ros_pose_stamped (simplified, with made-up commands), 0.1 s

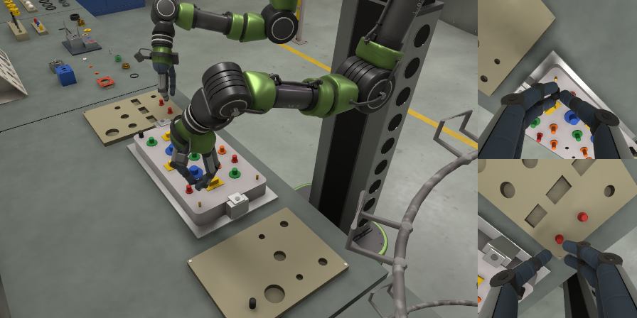R 448 -305 73, 0 0 -100, -63 -77 0, 16, tips 0 -17 145, 12 16 147, -12 16 147. L 586 134 118, 0 0 -100, 65 -76 0, 2, tips 0 11 145, 12 -8 147, -12 -8 147. Base. Camera 849 680 668, -43 -64 -64, -83 56 0
right_pose: {position: {x: 0.4484, y: -0.3053, z: 0.0727}, orientation: {x: 0.942, y: -0.336, z: 0.001, w: 0.000}}
right_gripper: {position: 0.0156}
right_thumb: {thumb_x: 0.0000, thumb_y: -0.0166, thumb_z: 0.1452}
right_index: {index_x: 0.0115, index_y: 0.0158, index_z: 0.1467}
right_middle: {middle_x: -0.0115, middle_y: 0.0163, middle_z: 0.1470}
left_pose: {position: {x: 0.5861, y: 0.1336, z: 0.1176}, orientation: {x: -0.938, y: -0.346, z: -0.001, w: 0.000}}
left_gripper: {position: 0.0018}
left_thumb: {thumb_x: 0.0000, thumb_y: 0.0107, thumb_z: 0.1450}
left_index: {index_x: 0.0115, index_y: -0.0079, index_z: 0.1469}
left_middle: {middle_x: -0.0115, middle_y: -0.0085, middle_z: 0.1467}
base: {forward: 0.0000, left: 0.0000, turn_left: 0.000}

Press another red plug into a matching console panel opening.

right_pose: {position: {x: 0.4477, y: -0.3045, z: 0.0514}, orientation: {x: 0.942, y: -0.336, z: 0.001, w: 0.000}}
right_thumb: {thumb_x: 0.0000, thumb_y: -0.0164, thumb_z: 0.1452}
right_index: {index_x: 0.0115, index_y: 0.0158, index_z: 0.1474}
right_middle: {middle_x: -0.0115, middle_y: 0.0162, middle_z: 0.1471}
left_pose: {position: {x: 0.5872, y: 0.1352, z: 0.1009}, orientation: {x: -0.938, y: -0.346, z: 0.000, w: 0.000}}
left_gripper: {position: 0.0000}
left_thumb: {thumb_x: 0.0000, thumb_y: 0.0073, thumb_z: 0.1436}
left_index: {index_x: 0.0115, index_y: -0.0048, index_z: 0.1454}
left_middle: {middle_x: -0.0115, middle_y: -0.0062, middle_z: 0.1452}
base: {forward: 0.0000, left: 0.0001, turn_left: 0.000}
